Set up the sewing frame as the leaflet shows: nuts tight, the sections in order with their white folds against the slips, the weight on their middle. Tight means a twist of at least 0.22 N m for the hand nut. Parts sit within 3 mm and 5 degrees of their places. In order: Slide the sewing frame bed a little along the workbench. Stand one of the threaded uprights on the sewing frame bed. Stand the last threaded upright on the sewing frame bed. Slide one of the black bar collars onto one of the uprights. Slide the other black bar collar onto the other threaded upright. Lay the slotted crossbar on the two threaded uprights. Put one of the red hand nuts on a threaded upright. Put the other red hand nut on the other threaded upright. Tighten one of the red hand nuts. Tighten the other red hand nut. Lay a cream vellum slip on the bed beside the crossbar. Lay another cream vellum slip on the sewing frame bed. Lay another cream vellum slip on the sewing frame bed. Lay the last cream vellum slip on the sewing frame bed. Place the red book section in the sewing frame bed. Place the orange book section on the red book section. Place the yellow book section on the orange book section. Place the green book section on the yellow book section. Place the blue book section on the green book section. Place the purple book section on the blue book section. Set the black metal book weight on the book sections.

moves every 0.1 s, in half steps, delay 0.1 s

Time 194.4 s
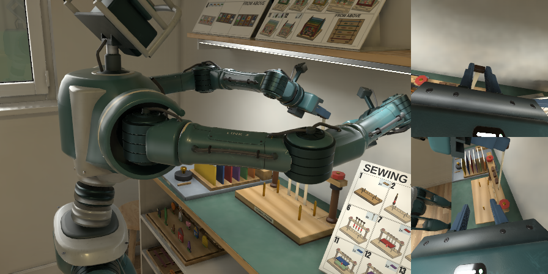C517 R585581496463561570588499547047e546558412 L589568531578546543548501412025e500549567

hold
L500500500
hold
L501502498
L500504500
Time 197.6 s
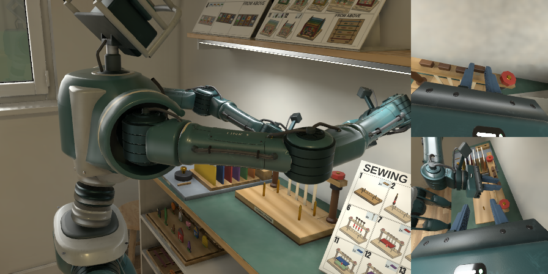C517 R585581496463561570588499547047e546558412 L589604531578545542548500412025e500568567

L502506501
L502510501
L502512501e501502496
L502512501e501498498
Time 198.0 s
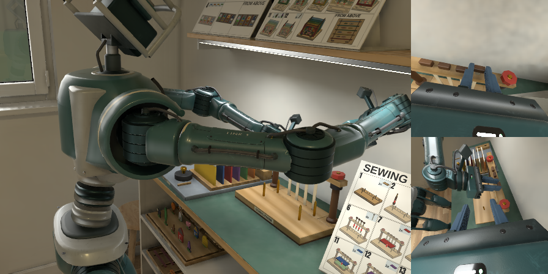C517 R585580496463561570588499547047e546558412 L589605532578545543548500412025e500569567

L500508500
hold
hold
hold
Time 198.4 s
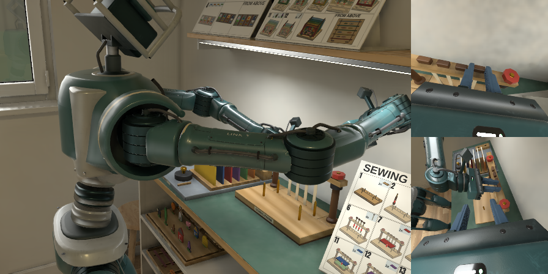C517 R585581496463561570588499547047e546558412 L589607532578545543548500412025e500568566

L502504501
L502508501
L499510502
L499508502
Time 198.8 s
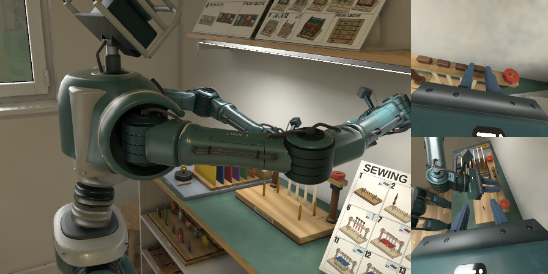C517 R585580496463561570588499547047e546558412 L589607532578545543548500412025e500569566

hold
L500502500500500500515
L500502500500500500505
L500500500500500500503
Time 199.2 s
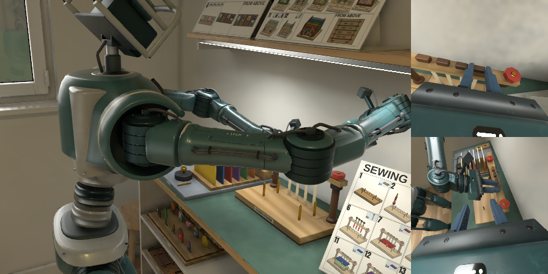C517 R585581496463561570588499547047e546558412 L589609532579545542547500412030e500570566

hold
L501498498
L501490498
L500484497
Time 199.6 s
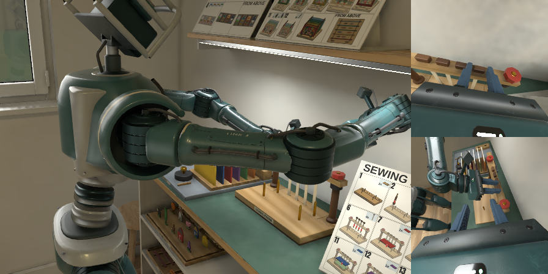C517 R585581496463561570588499547047e546558412 L589609532579545542547500412033e500570566

L491478496
L483474492
L474474485
L468476483
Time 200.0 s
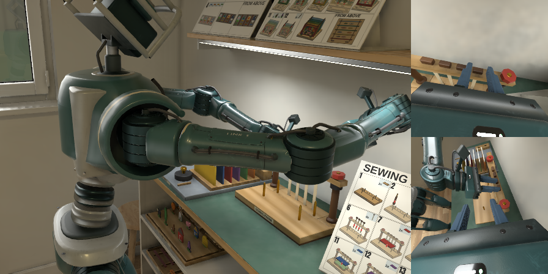C517 R585581496463561570588499547047e546558412 L587604531579545542547500412033e500568567

L472482484
L482490491
L491498496
L498500499e501490498
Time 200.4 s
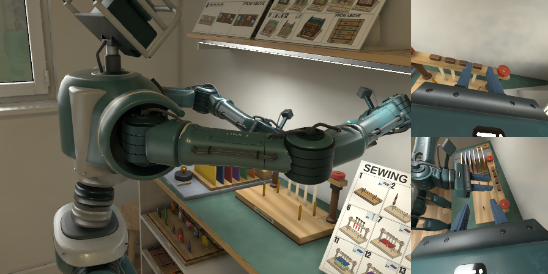C517 R585580496463560570588499547047e546558412 L581600527579545542547500412033e500566568

Le501492498
hold
R500502500500500500475 L499502502502500501486
R499506502497502498500 L494502508502504501500
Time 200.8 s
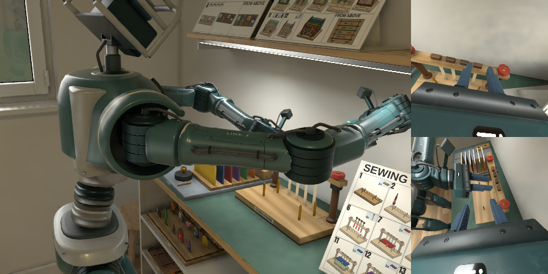C517 R585581496463561570588499547047e546558412 L581600527579545542547500412033e500565568

R494518505489508494500 L483504520502512504500
R488534509477516488500e491484476 L470510540503522510500
R485548514467524480500e491476476 L457516557505532516500
R481558516460528473500e492472481 L447520570506538519500
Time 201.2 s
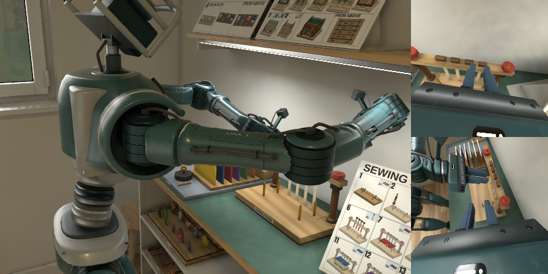C517 R583585497470568567591499542022e545557410 L577601532580547536539503408019e496564576

R479566514457530467500e495468494 L442524577506542519500
R478562516459528459500 L439524577507542520500
R476558515462526454500 L438524576506542522500
R475552514469520449500 L437524577506544522500
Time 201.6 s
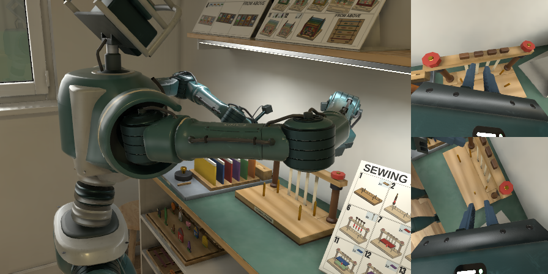C517 R579599501503589545596485524022e544550408 L565606548580558514509512401019e477560600

R475548516472514444500 L437522580507544520500e393462559
R474538521479508442500 L439520577507542520500
R475530524486502439500 L440520573504540521500
R475522526492494441500 L441520571506538519500e424468521
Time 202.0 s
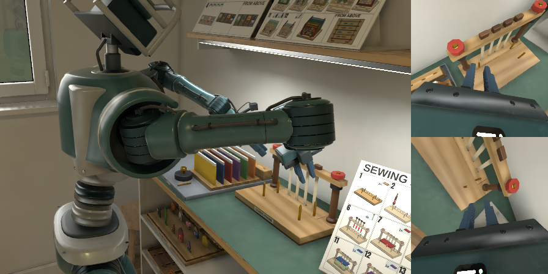C517 R573609505544586525585451520022e546544418 L551611564571570492474515405019e454553613

R474516531497488445500 L444518568505538516500e438478513
R470512533500484447500 L445518566507538518500e447502510
R468506536505480446500 L441520568506538519500
R463502539510474447500 L437520570506540519500
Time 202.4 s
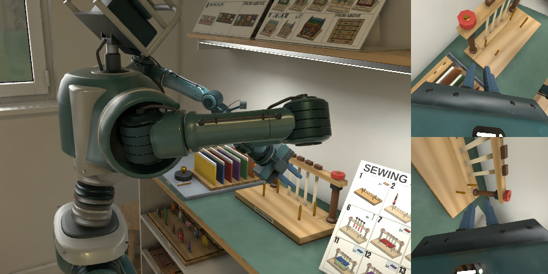C517 R567613511574561527555421527022e549548431 L538615580556579477447513416019e439549617

R454498541514470448500 L435522573506544519500
R449494541520466447500e499556537 L435520576507544520500e486512502
R448490539525464451500e497576510 L439518571506540519500e490504500
R446486535528462453500e495588486 L447516563505534516500e499502502
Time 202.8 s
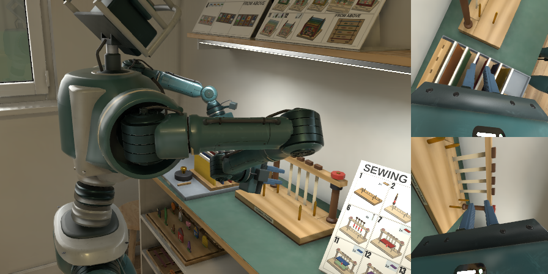C517 R557613519583525550514404525022e549558442 L524620596535587466422506437019e431553618

R447482527533462457500e489586474 L463512542504524511500
R447478520536462459500e487578465 L479508524502514507500
R446474515539462462500e483572462 L490504510502506504500
R448472509538464466500e481564463
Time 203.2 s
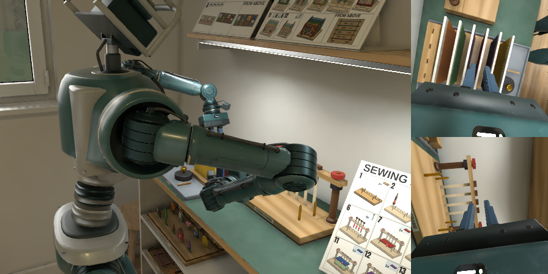C517 R544609526567484572478402499022e547576437 L515622606521590462412501453019e431554618

R452474504536466469500e481554468
R463478499531472476500e484538481
R476484499522482484500e492518494
R486490499512488491500
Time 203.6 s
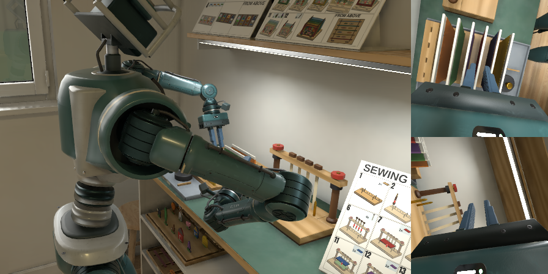C517 R534604527542452577462414467022e544588431 L514622606520591463411500453019e431554618

R493496500505494496500
hold
hold
L502508497
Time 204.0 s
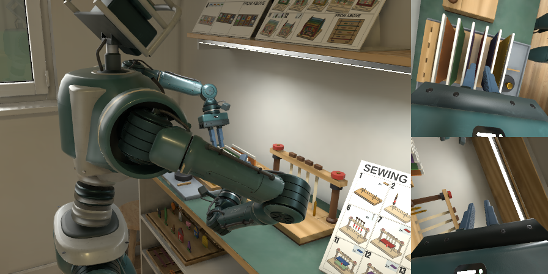C517 R532603526536446576461417460022e543588431 L515622606520591463412500453019e431554618

L505520494
L507532488
L508538483
L506534485502502501500
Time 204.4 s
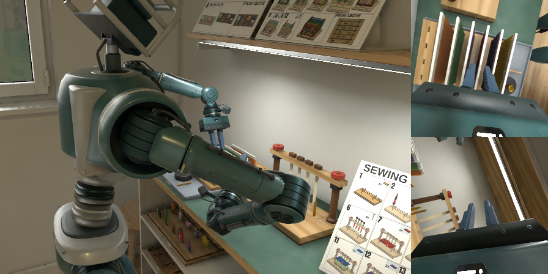C517 R532603526536446576461417460022e543588431 L516626605520591463412500453019e433555618

L504524491
L501512496500500500500
hold
L500500500
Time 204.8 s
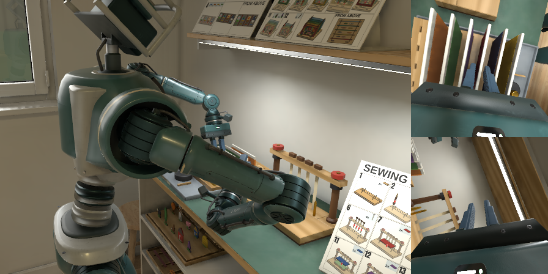C517 R532603526536446576461417460022e543588431 L516632602519591463411500454019e435556618

L500500500500500500481
hold
L500500500
hold
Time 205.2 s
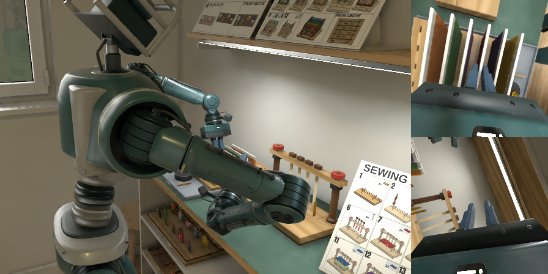C517 R532603526536446576461417460022e543588431 L516632602519591463411500454006e435556618

L500498500
L500488500
L500476500
L502468501
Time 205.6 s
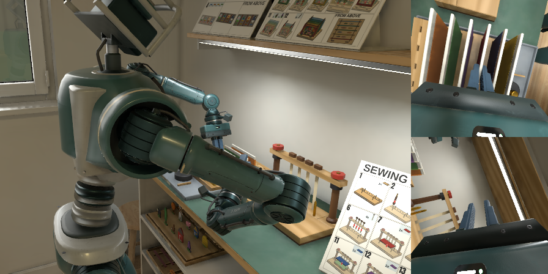C517 R532603526536446576461417460022e543588431 L516631602519591463411500454005e435556618

L502462501
L500466500
L500474500
L500486500
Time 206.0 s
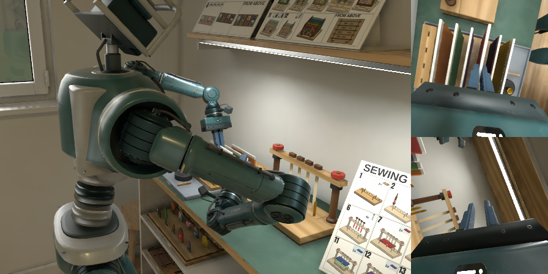C517 R532603526536446576461417460022e543588431 L516623602519591463411500454005e433554618

hold
hold
R506494509500502500500 L501488498
R511488516 L501472498
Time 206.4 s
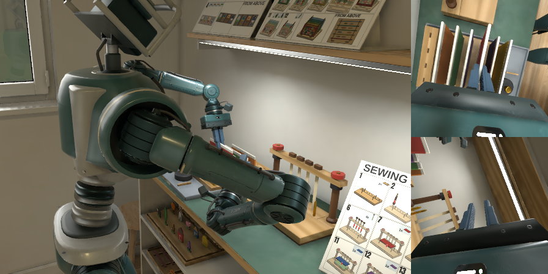C517 R532603526536446576461417460022e543588431 L516622602519591463411500454005e433554618

R511484518498502499500 L505450494497498500500e501478498
R510486517498502499500 L512434484493494502500
R504492511 L525426466487490508500
R502498504 L536424452479486512500
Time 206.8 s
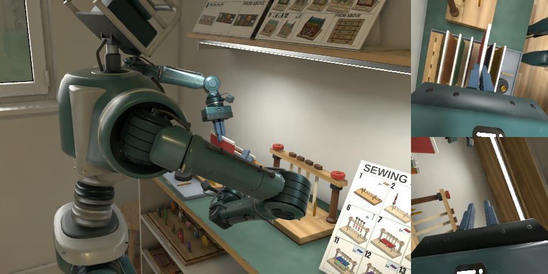C517 R535600530537446576460417461022e544587433 L518612601520590461412498452005e433550617

L544430438474482515500
L549438429470480517500
L549446422466480519500e559484485
L547454418463480522500e559486482
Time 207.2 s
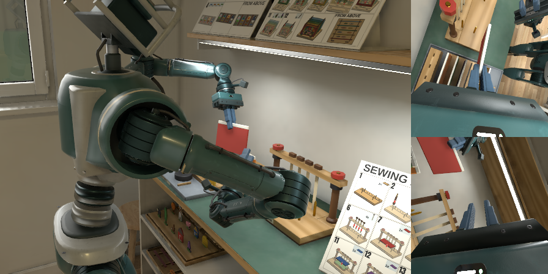C517 R535600531537447576460417461022e544587434 L527597588516583447420479443005e443547616

L544462415462480527500e559502482
L538470416461482528500e555522484
L534478418462484531500e552538484
L531486423463488532500e549548482
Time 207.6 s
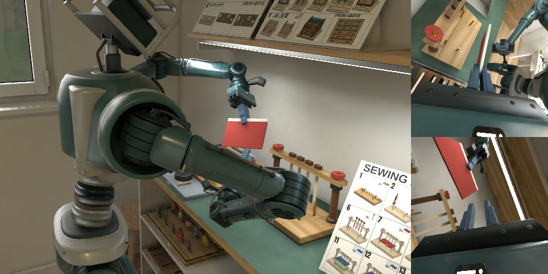C517 R535600531537447576460417461022e544587434 L537588570510568427436449443005e456547612

L526494429464490531500e543556483
L521498436468492529500e538554483
L515500454477496520500e525540484
L509502472486498512500e516530489
